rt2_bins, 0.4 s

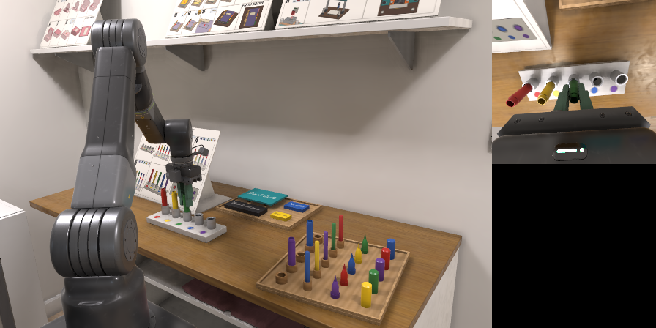R 523 287 84, 1 0 -100, 0 -100 0, 17. Base. Camera -267 -615 529, 74 61 -27, 63 -78 -4

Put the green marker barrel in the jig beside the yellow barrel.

0 128 128 127 128 128 128 229 128 128 128
